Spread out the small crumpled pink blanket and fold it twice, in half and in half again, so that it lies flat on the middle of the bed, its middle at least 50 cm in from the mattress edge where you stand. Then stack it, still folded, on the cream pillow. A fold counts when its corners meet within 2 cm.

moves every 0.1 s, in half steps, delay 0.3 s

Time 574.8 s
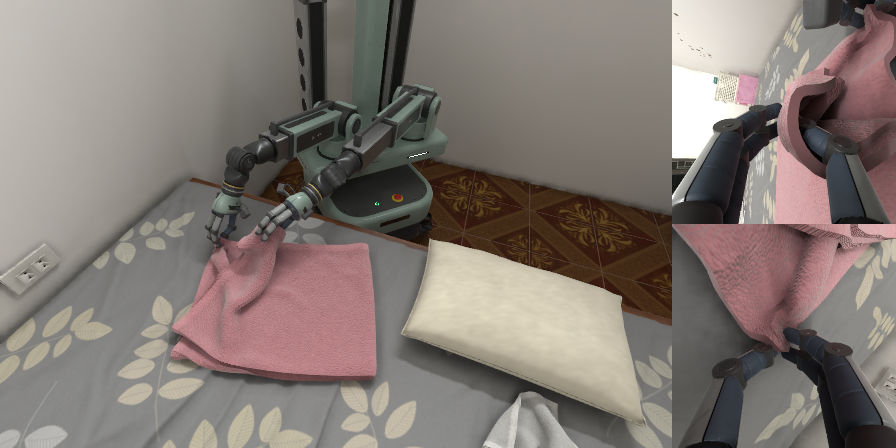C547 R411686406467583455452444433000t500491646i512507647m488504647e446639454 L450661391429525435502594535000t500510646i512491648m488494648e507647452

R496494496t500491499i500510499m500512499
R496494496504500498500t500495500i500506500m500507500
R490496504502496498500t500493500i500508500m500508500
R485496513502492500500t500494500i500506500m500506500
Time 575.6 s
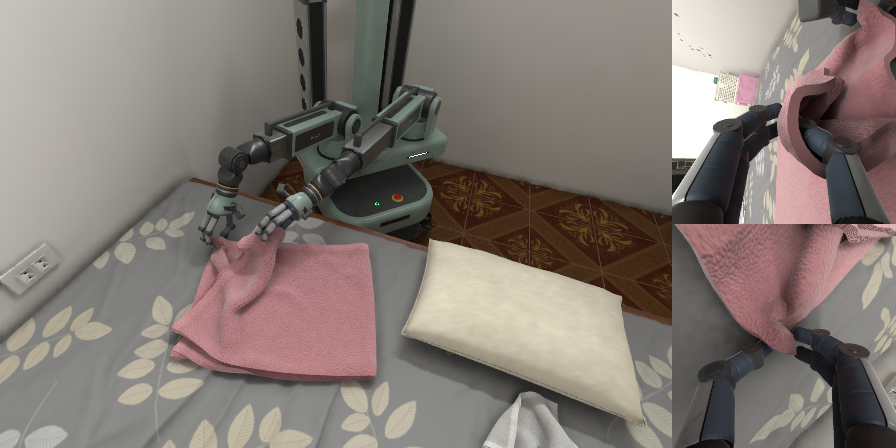C547 R408685407470585457452447430022t500480645i512519646m488519646e442638452 L450661391429525435502594535000t500510646i512491648m488494648e507647452

R493476514482466509500
R500480510480462509500 L500498500
R504484508478462509500 L490498502
R504486508476462507500 L480500503
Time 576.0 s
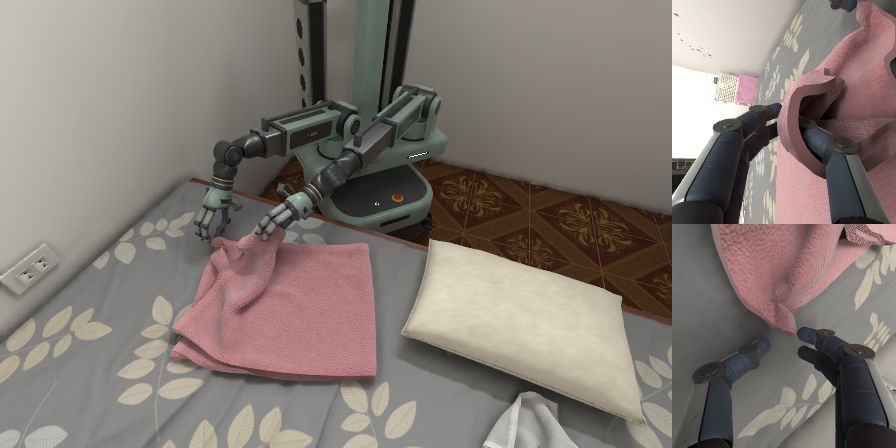C547 R405682410474581447465441427029t500476645i512523646m488523646e438637461 L450661391429525435502594535000t500510646i512491648m488494648e507647452

R504486508476462505500 L472500505
R504486508476462505500 L470500505
R504486508476460503500 L468500506
R504486508476460503500 L468500506
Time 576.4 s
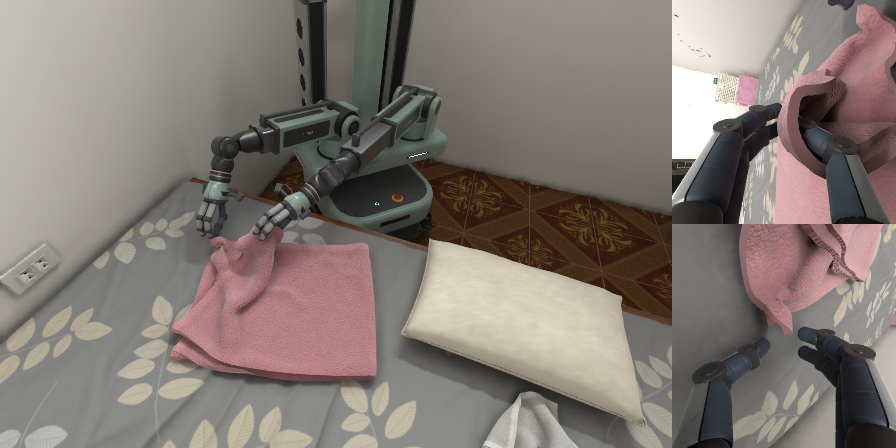C547 R406680411485572432484431430030t500476645i512523646m488523646e434640469 L447661392429525435502594535000t500510646i512491648m488494648e505647452

R502486506476460501500 L468500504
R502486508476462499500 L468500504
R502486508478462497500 L468500504
R502486508478464497500 L470500505
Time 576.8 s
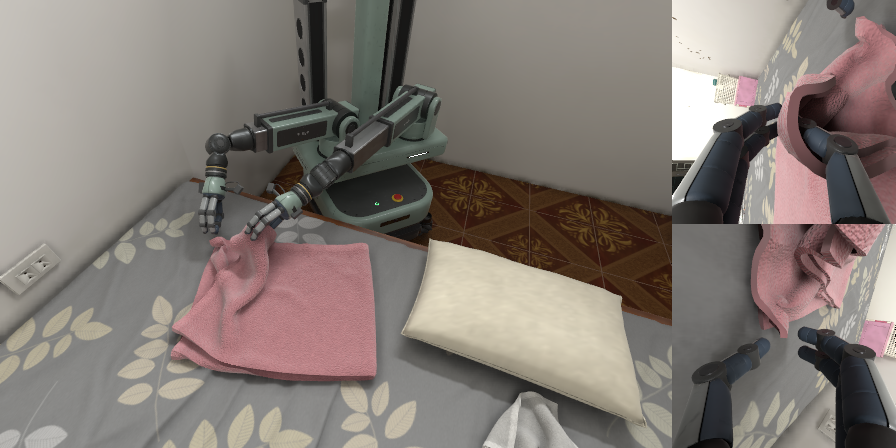C547 R407678412501562421501421438030t500476645i512523646m488523646e427643475 L442662393429526435502594535000t500510646i512491648m488494648e500647453

R502490504484474499500 L480498505
R500494502
hold
hold
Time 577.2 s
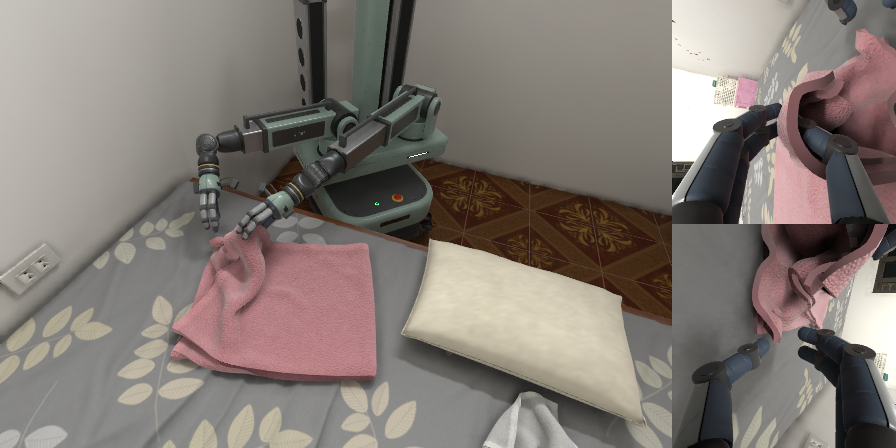C547 R408676413517552416511415449030t500476645i512523646m488523646e420645477 L437662393429526435502594535000t500510646i512491648m488494648e496648453

hold
R516502499500498498500
R530508501498496498500
R542512500498494500500
R544514498498494500500
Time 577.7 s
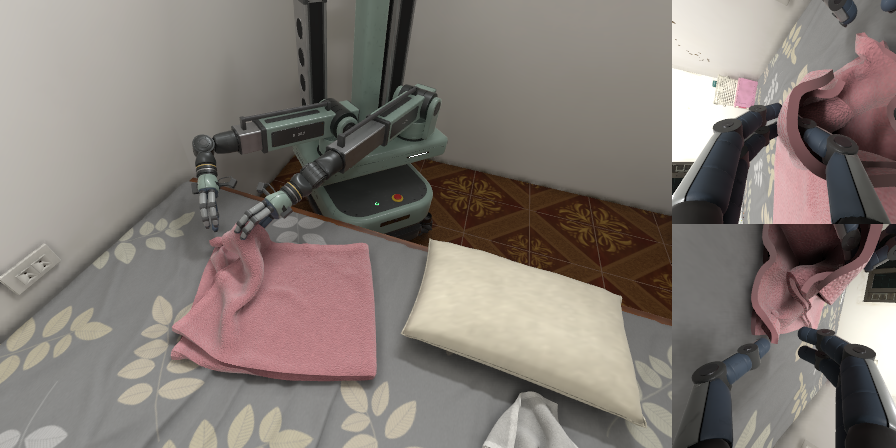C547 R408676413520550416512413451030t500476645i512523646m488523646e417647477 L436662393429525435502594535000t500510646i512491648m488494648e495648453

R544514498498494500500
R544514498498494498500
R544512500496494498500 L500498500
R542512498496494500500
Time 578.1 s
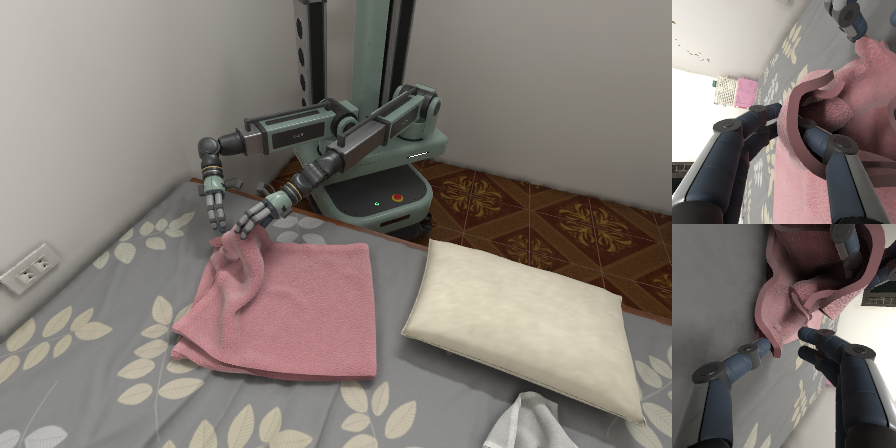C547 R414678413523549416513413453030t500476645i512523646m488523646e421649478 L436662393429525435502594535000t500510646i512491648m488494648e495648453

R530508499498496500500
R516504499
hold
hold
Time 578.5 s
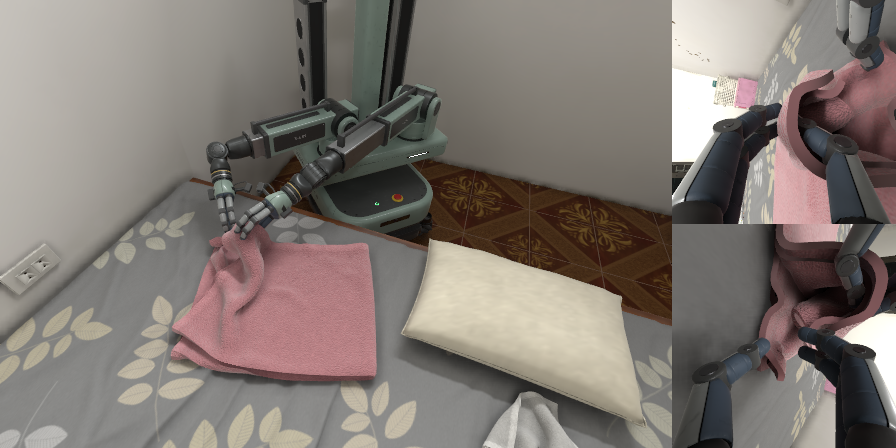C547 R422681413526547416514412455030t500476645i512523646m488523646e427652478 L436662393429526435502594535000t500510646i512491648m488494648e495648453

hold
R497494484506500502500
R493490470510500504500
R490488458514500505500
R490490456516500505500
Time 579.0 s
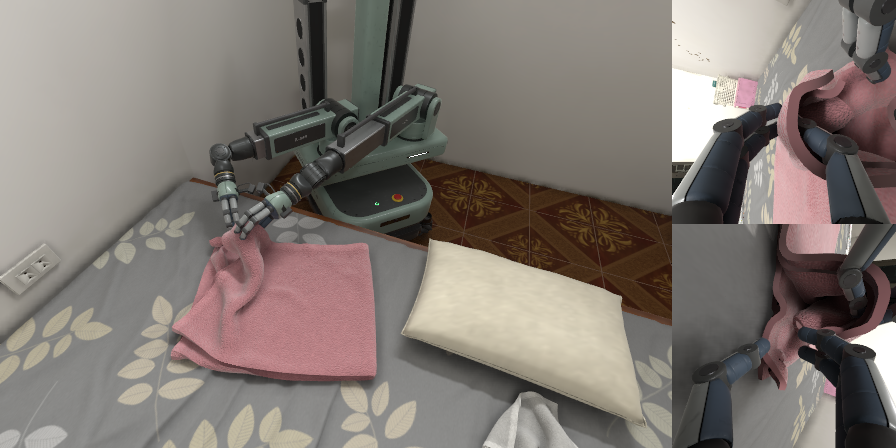C547 R423681412527547416514412455030t500476645i512523646m488523646e427652477 L436662393429525435502594535000t500510646i512491648m488494648e495648453

R492498456514500505500
R494506458512500505500
R496514468508500504500
R499518480
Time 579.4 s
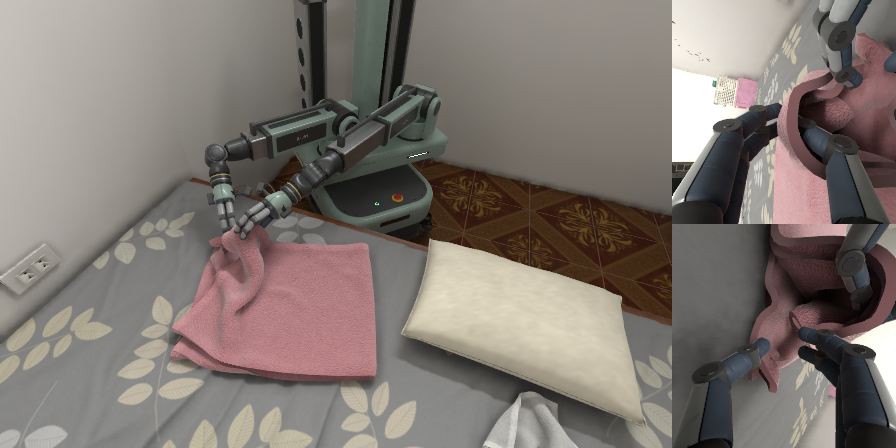C547 R421680407526554420516416449030t500476645i512523646m488523646e425648471 L436662393429525435502594535000t500510646i512491648m488494648e495648453

R500516492
hold
R496502498
R492500498
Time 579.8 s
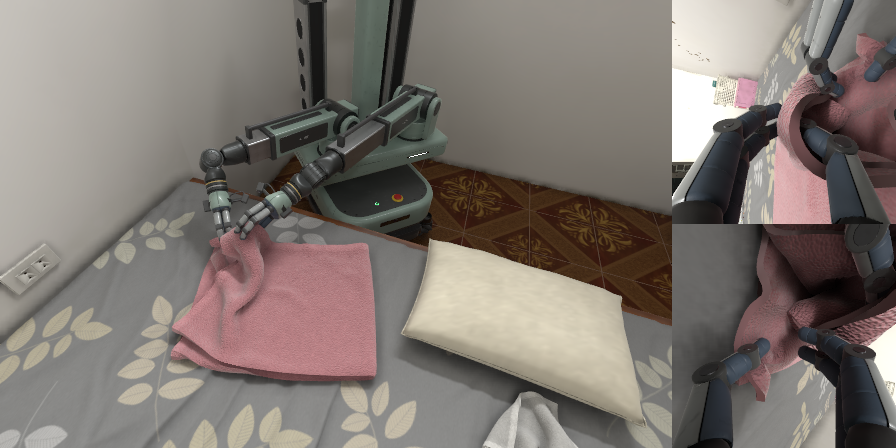C547 R420682401525559423518419444030t500476645i512523646m488523646e424648464 L436662393429526435502594535000t500510646i512491647m488494648e495648453

R488498501
R486498501t500498500
R486498501t500498501
R486496501t500497501
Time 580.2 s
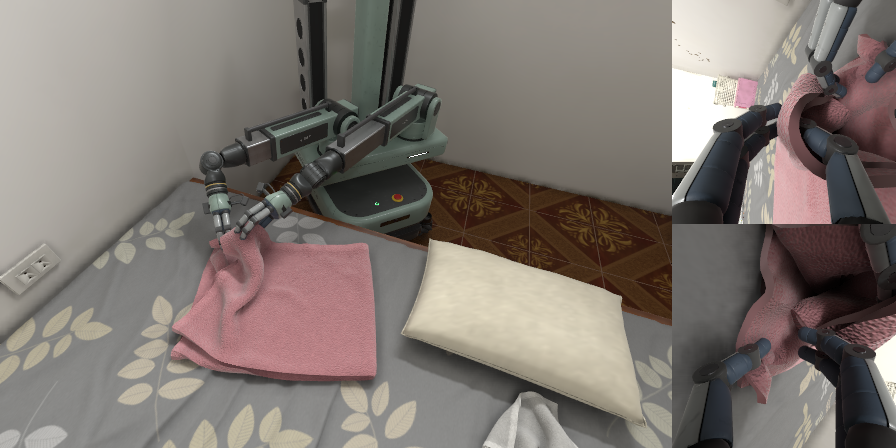C547 R419684400525559423518419444028t500477645i512523646m488523646e423649464 L436662393429525435502594535000t500510646i512491647m488494648e495648453

R492486502498500500500
R498476506496500498500t500497501
R507478518492500498500
R514488531488500497500t500499500
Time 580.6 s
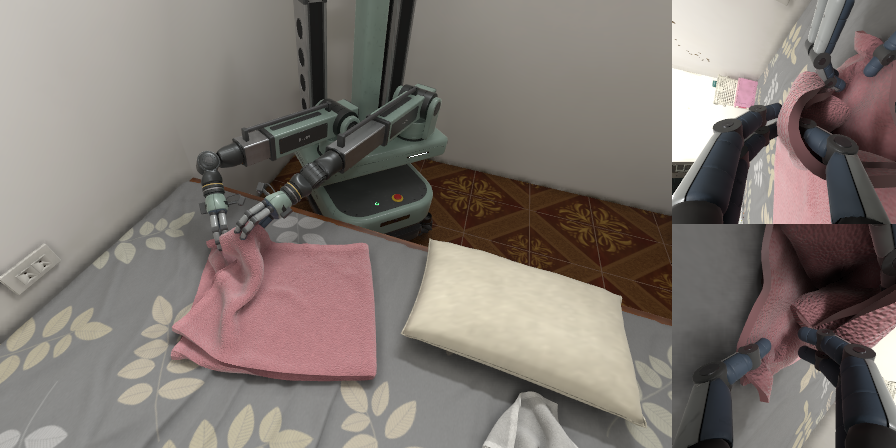C547 R417684401525559423518419444029t500477645i512523646m488523646e421649463 L436662393429525435502594535000t500510646i512491647m488494648e495648453

R518496543484500495500t500501499
R518500547484500495500
R518500549484500495500
R516500545484500495500
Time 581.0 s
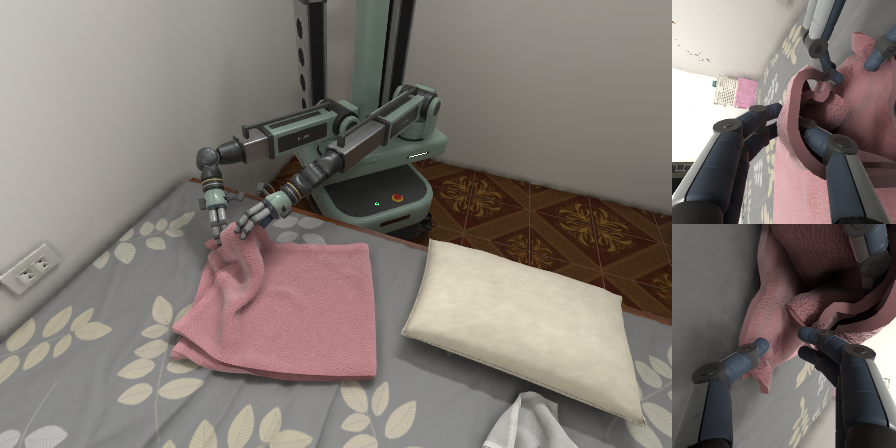C547 R418681403525556421517417447031t500475646i512523646m488523646e422648467 L436662393429525435502594535000t500510646i512491647m488494648e495648453

R512498531
R507498516494500498500
hold
R502498502
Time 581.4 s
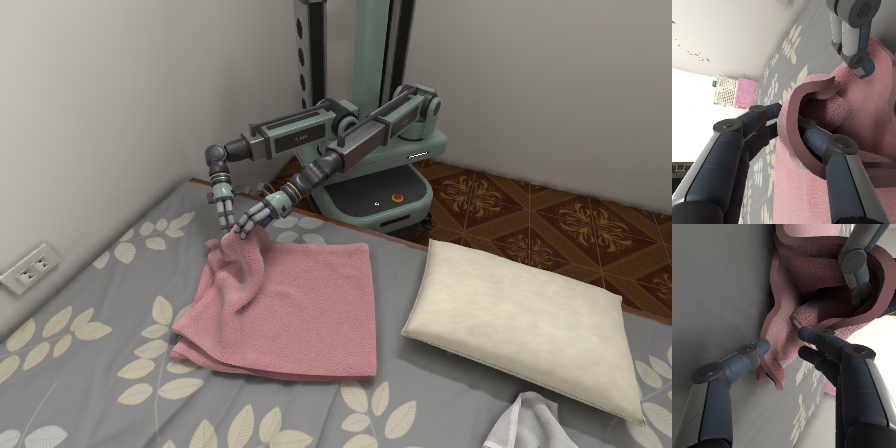C547 R421681411527547416514412456030t500476645i512523646m488523646e425653477 L436662393429525435502594535000t500510646i512491647m488494648e495648453

hold
hold
hold
hold
R498496500
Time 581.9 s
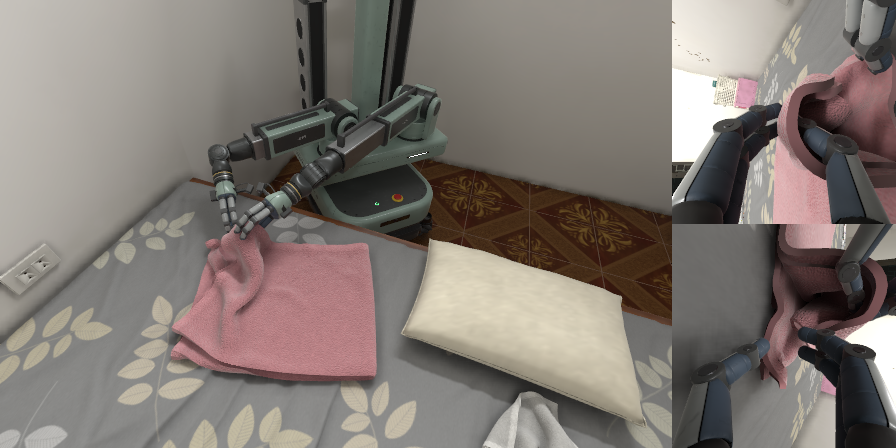C547 R421681413527544414514410458030t500476645i512523646m488523646e426654479 L436662393429525435502594535000t500510646i512491647m488494648e495648453

R484492501500498500500 L494498500506498506500
R466488504502498500500 L488498503513496513500
R454486506502496502500 L482498503519494517500
R448484506 L480496505519492519500
R448482506502496502500 L478496505521492519500
R448482506504498502500 L478496505521492519500
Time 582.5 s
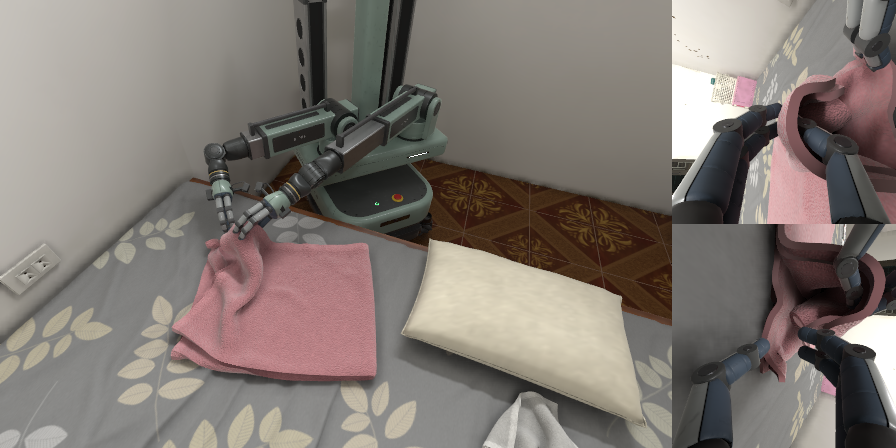C547 R417680414528545415514411458030t500476645i512523646m488523646e421653479 L434662394429525435496591540000t500510646i512491647m488494648e493648453

R450482506 L480498505521494521500
R452484504502498502500 L482498505519494519500
R466488504502498500500 L488498503513496513500
hold
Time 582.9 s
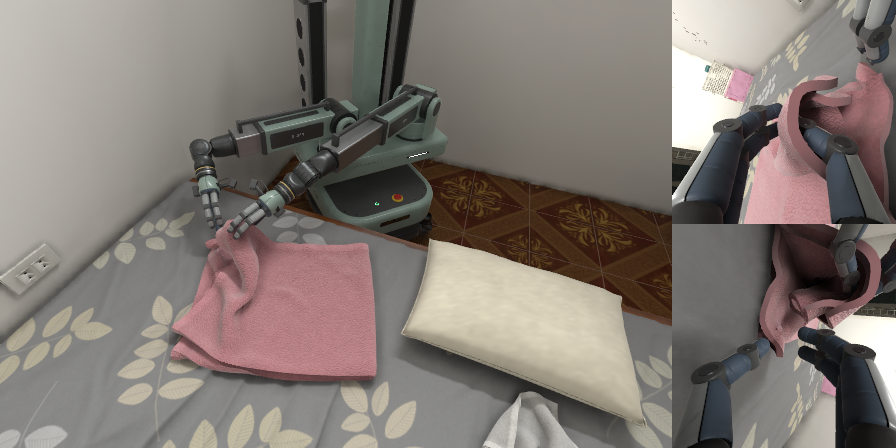C547 R409678415529546416516411457030t500476645i512523646m488523646e414650478 L431662394429525435485586550000t500510646i512492647m488494648e491647454

R496496500 L498498500
hold
hold
hold
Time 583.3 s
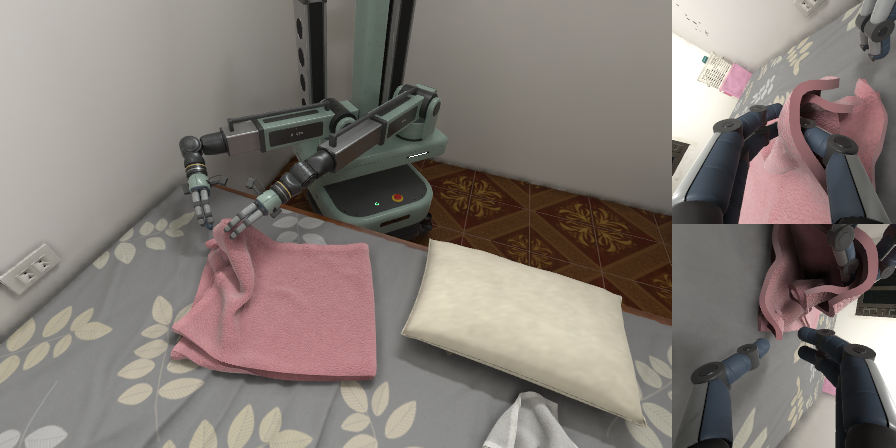C547 R403676415530547417516412456030t500476645i512523646m488523646e407648478 L429662395428525435478581555000t500510646i512492647m488494648e489648454

hold
R514492493503506488500t500497500i500503500m500503500
R527486487505512474500t500494500i500506500m500506500
R537480482508516464500
R541480482508518460500t500494500i500506500m500506500
R539480482510518459500
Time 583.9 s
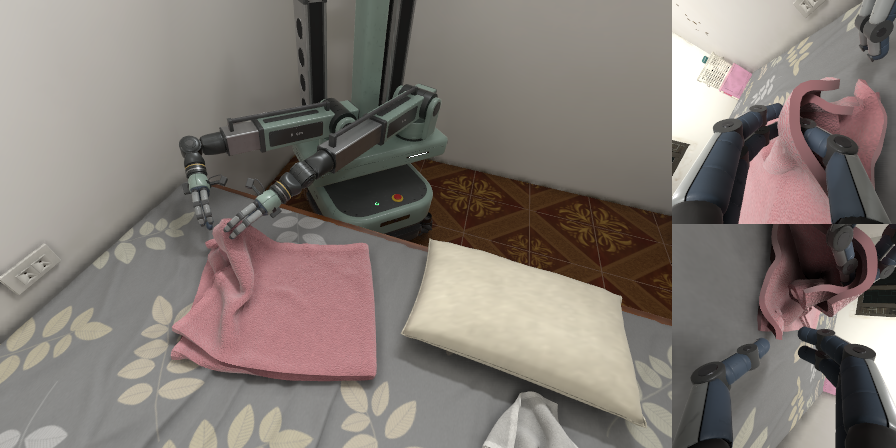C547 R403676415530547417514412455031t500475645i512523646m488523646e407648478 L428662395428525435478581555000t500510646i512492647m488494648e488648454

R539482480510518459500t500495500i500506500m500505500
R537482480510516459500i500504500
R535484480508516460500t500495500i500506500m500506500
R529484481508514464500
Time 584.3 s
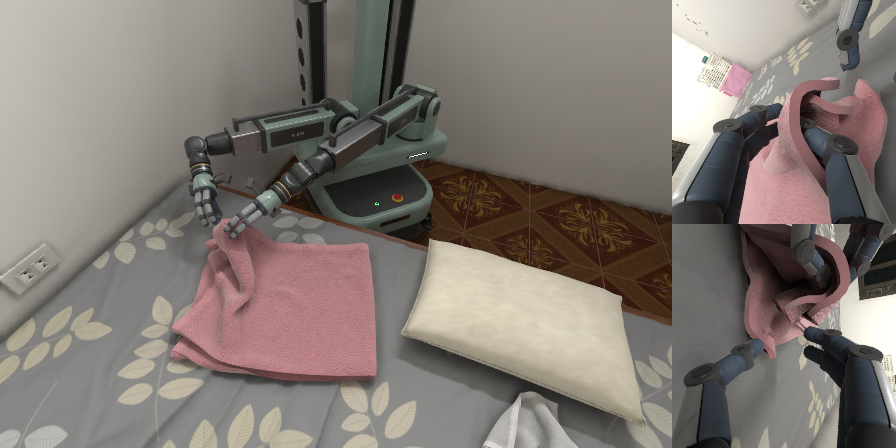C547 R411673412532544416486415450045t500468645i512530646m488530646e413647475 L429662395428525435478581555000t500510646i512492647m488494648e488648454

R525486479508514468500t500494500i500506500m500506500
R519486477507512470500
R517488475507512472500t500494500i500506500m500506500
R517490475507512472500i500504500
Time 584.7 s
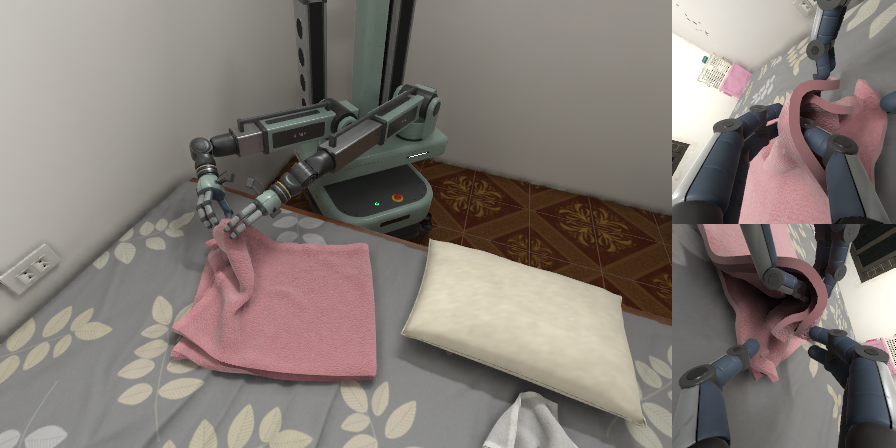C547 R416670408534541415462423448055t500463645i512536646m488536646e417647473 L429662395428525435478581555000t500510646i512492647m488494648e488648454

R515490475507512474500i500503500
R511490469505508482500
R504492460t500499500i500501500m500501500
R500492454i500501500
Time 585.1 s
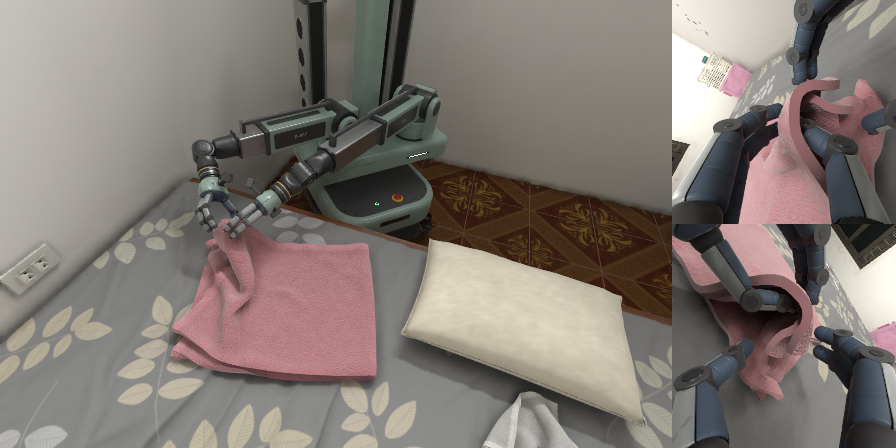C547 R419669404535539415448432448066t500458645i512541646m488541646e418646471 L429662395428525435478581555000t500510646i512492647m488494648e488648454

R498492454498500502500t500501500i500499500m500499500
R494490466494498508500t500505500i500496500m500496500
R491488482491494514500
R490486494489492519500t500503500i500497500m500497500 L502500502496502496500
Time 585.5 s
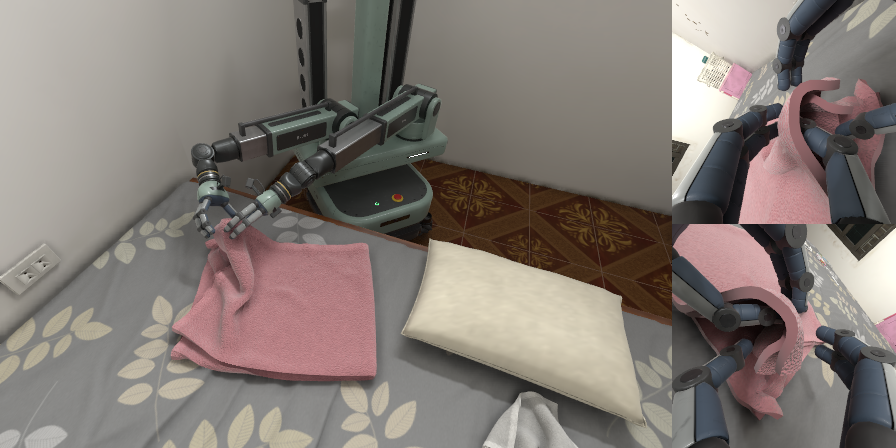C547 R420667397535538414441438448068t500457645i512542646m488542646e418646464 L429662395428525435478581555000t500510646i512492647m488494648e488648454

R488486501487490521500t500504500i500496500m500496500 L502500502492502492500
R488486501487490523500t500503500i500498500m500498500 L502502502487504489500
R488488503487490523500t500506500i500495500m500495500 L500502500485504487500
R490488504485490525500t500504500i500495500m500495500 L500502500485506487500
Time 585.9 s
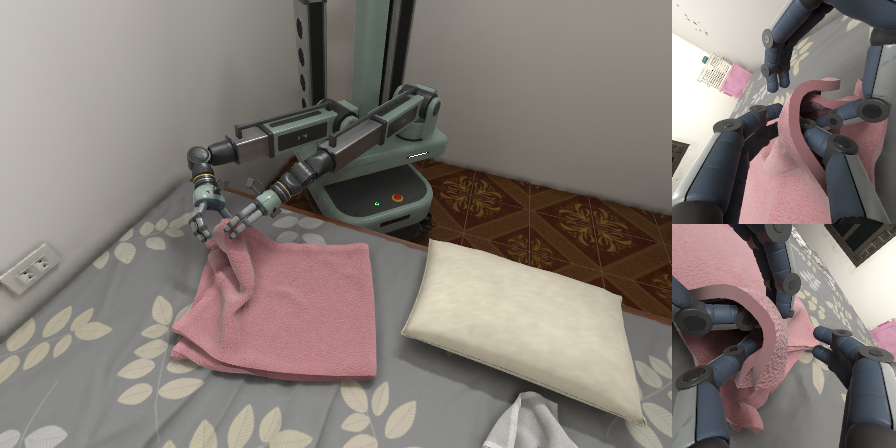C547 R418666394535536414448431450061t500461645i512539646m488539646e416645462 L429662395428525435479582554000t500510646i512492647m488494648e489648454

R492488506485490525500i500497500m500497500 L500502502485506487500
R492490506485490525500t500504500i500496500m500496500 L502502502485506487500
R492490506485490525500t500502500i500499500m500499500 L502504502485504487500
R492490508485490527500t500505500i500496500m500496500 L502504502485504487500
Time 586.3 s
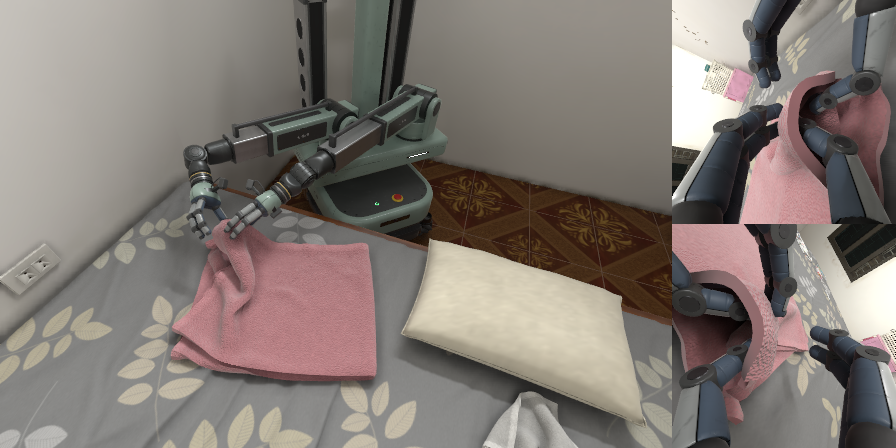C547 R416664394535535413459422452052t500466645i512535646m488535646e415645463 L429663395429525435486586548000t500510646i512492647m488494648e488648454

R492490508487492525500i500495500m500495500 L500504502485504487500
R496492506491494518500 L502500500490504490500
Ri500498500m500499500
Rt500506499i500496499m500496499 L502498500
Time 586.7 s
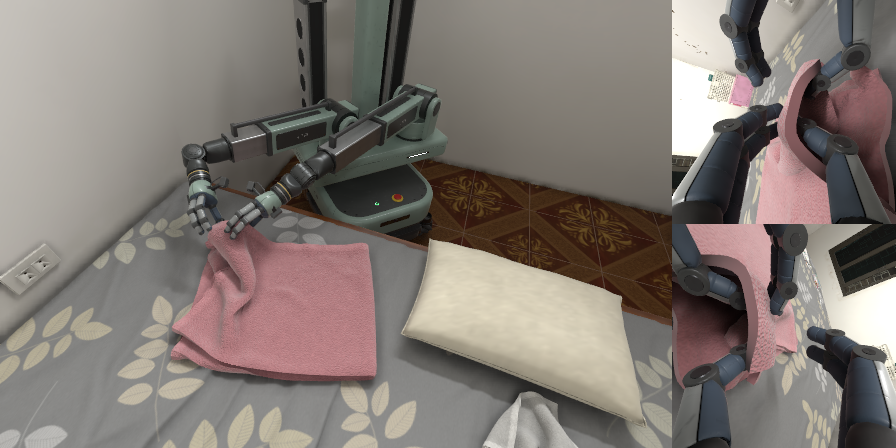C547 R415662396536532412477412459045t500469645i512531647m488532646e413645464 L429664395429525434495592540000t500510646i512492647m488494648e488649455

Rt500502500i500498500m500499500
Rt500505499i500496499m500496499
Rt500498501i500500501m500500501
R498498498t500499501m500499501 L502498500504498502500
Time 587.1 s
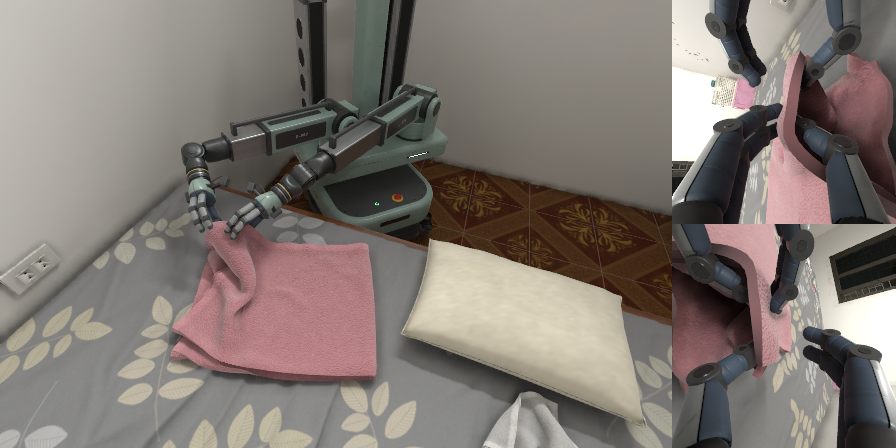C547 R414662396535531412483410461037t500473645i512527646m488528646e413645465 L429664395429525435499593537000t500510646i512492647m488494648e488649454

R496500496498498502500 L502498498508496508500
R492500494496498506500t500503500i500498500m500499500 L502496498513496511500
R492502494496498506500t500501500i500498500m500499500 L502496498515496515500
R490502494496498508500t500503499i500497499m500497499 L504496498517494515500
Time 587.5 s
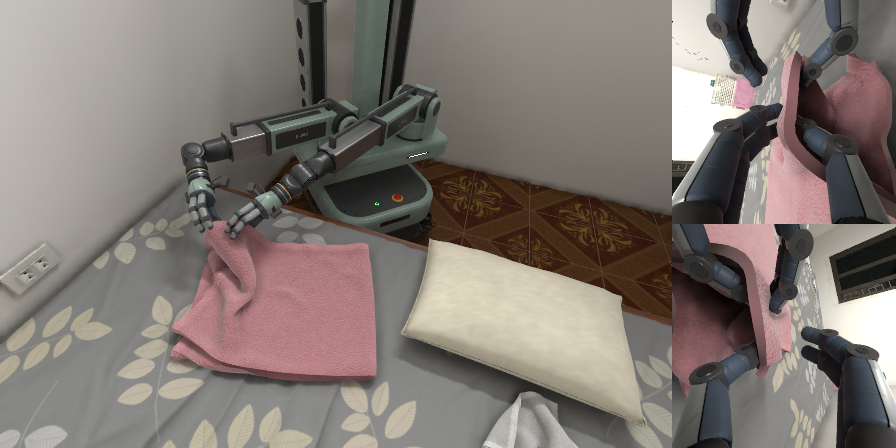C547 R414662396536531412483409461036t500473646i512527647m488526647e412645464 L429664395429525434497592538000t500510646i512492647m488494648e488649454

R490502494498498508500t500501500i500499500m500498500 L504496500517494515500
R494504496498498508500t500503499i500498499 L502496500515496513500
R502508500496498508500t500506498i500496499m500497499 L502498500
R510510504496496508500t500502500i500498500m500499500
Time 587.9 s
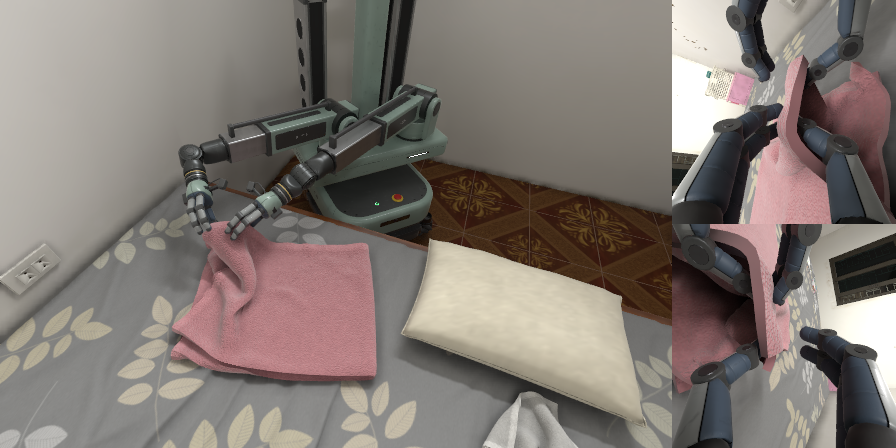C547 R412663395535531412487408463032t500475645i512524646m488524646e411645463 L429664395429525435488588547000t500510646i512492647m488494648e489649454

R516508507t500504499i500497499m500496499
R518504509498498506500t500499500i500500501m500499500
R518500509t500498501
R518500509498500504500
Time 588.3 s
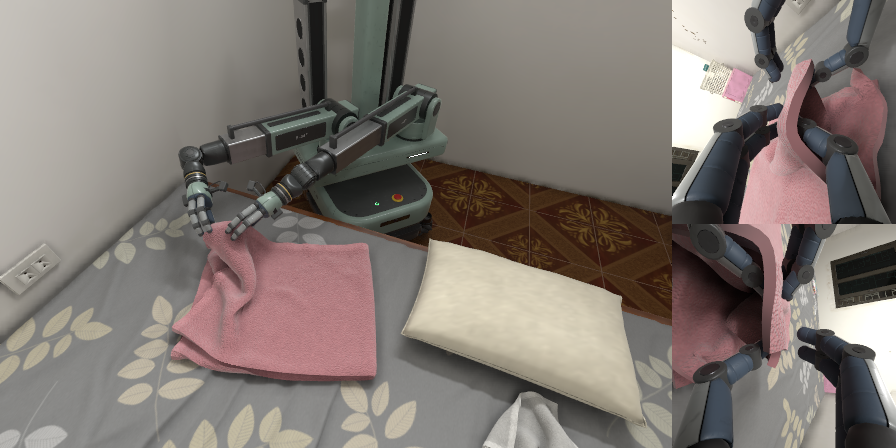C547 R413664395536531412492407464027t500479645i512522646m488523646e411646464 L429664395428525435485585550000t500510646i512492647m488494648e489649454

R521500511
R516496509498498502500
R510490508
R504486504
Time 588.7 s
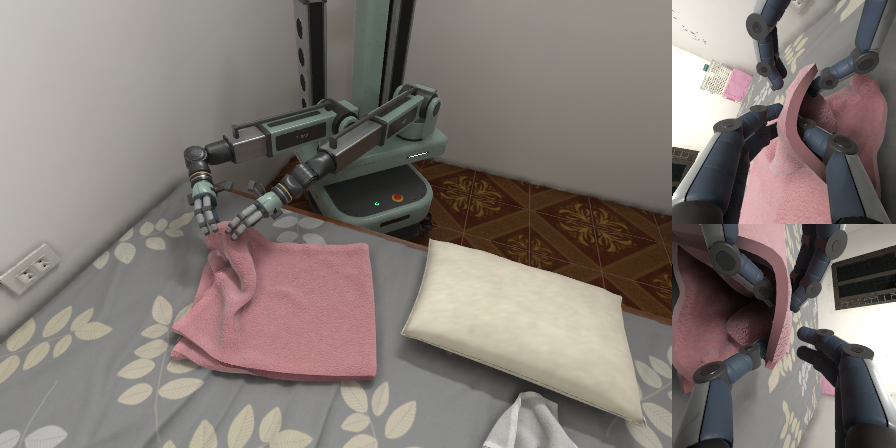C547 R416665397535531412494406465028t500477646i512522647m488522646e415647466 L429664395428525435485585550000t500510646i512492647m488494648e489649454

hold
hold
hold
hold
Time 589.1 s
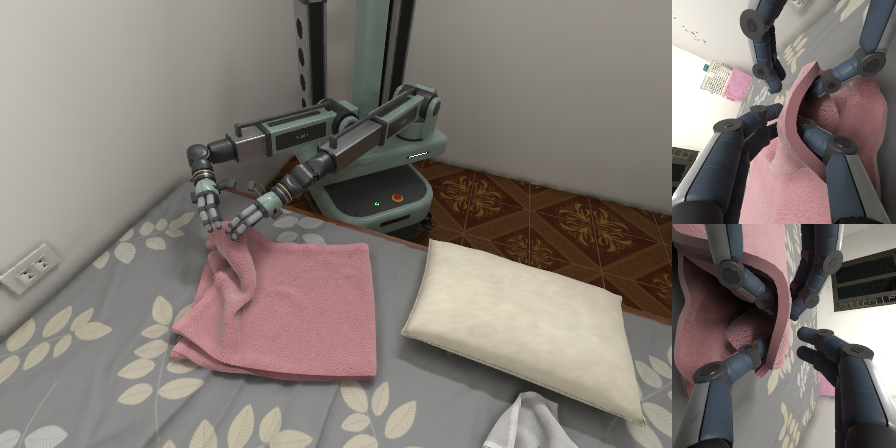C547 R417664398536531412495406465028t500477646i512522647m488522646e416646466 L429664395428525435485585550000t500510646i512492647m488494648e489649454

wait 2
R498500508500500502500t500501500
R497502516500500504500i500499500
R495502522498498506500t500504499i500496499m500498500
R495502522498498506500t500501500i500499500m500501501
R497502518496498508500t500504499i500497499m500498500
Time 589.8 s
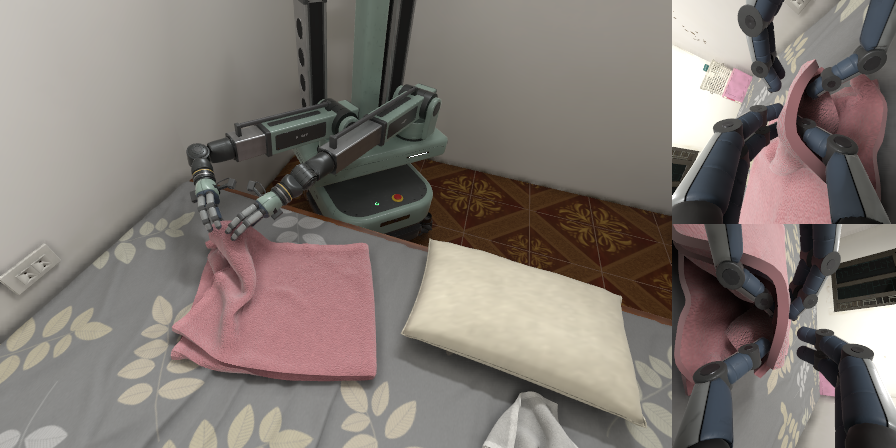C547 R417664399536531412496406465028t500477646i512522647m488522646e416646467 L429664395428525435485585550000t500510646i512492647m488494648e489649454

R501502512496498508500t500501500i500499500m500498500
R502500504496498508500t500503499i500498499
R504496496t500499500i500501500m500501500
R504494490498498504500t500503500i500498500m500498500
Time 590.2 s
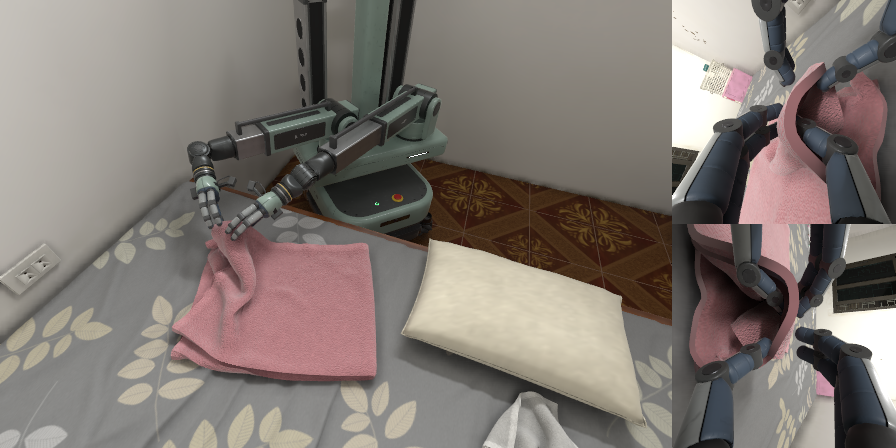C547 R416665402535531412500406467023t500480645i512519646m488520646e415647470 L429664395428525435485585550000t500510646i512492647m488494648e489649454

R503494488t500499501i500501501m500501501
R503494488498498504500t500502500i500499500m500498500
R504494490t500499500i500501500m500501500
Ri500499500m500498500
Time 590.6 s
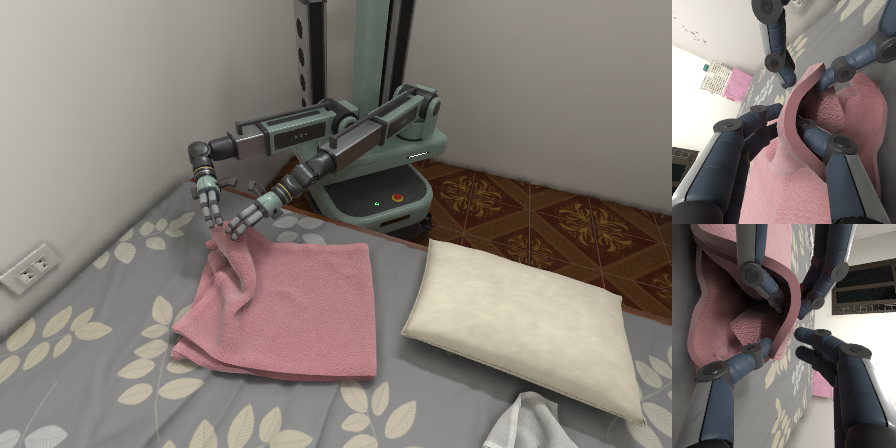C547 R416664401535531412503405468020t500481645i512519646m488519646e416647469 L429664395428525435485585550000t500510646i512492647m488494648e489649454

R502498496
R502498498
hold
hold
